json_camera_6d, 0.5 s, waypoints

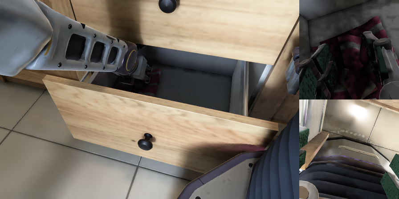R 298 -14 360, 3 66 75, 96 20 -21, 112. L -35 -84 708, 16 6 98, 97 20 -17, 50. Camera 616, -2 -66 -75
{"right": {"position": [0.298, -0.014, 0.360], "rotation": [0.291, -0.725, 0.625, 0.956, 0.203, -0.210], "gripper": 0.112}, "left": {"position": [-0.035, -0.084, 0.708], "rotation": [0.203, -0.979, 0.026, 0.965, 0.196, -0.174], "gripper": 0.050}}

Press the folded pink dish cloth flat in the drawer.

{"right": {"position": [0.298, -0.014, 0.360], "rotation": [0.291, -0.726, 0.624, 0.956, 0.203, -0.209], "gripper": 0.112}, "left": {"position": [-0.050, -0.088, 0.709], "rotation": [0.204, -0.978, 0.029, 0.965, 0.196, -0.174], "gripper": 0.034}}
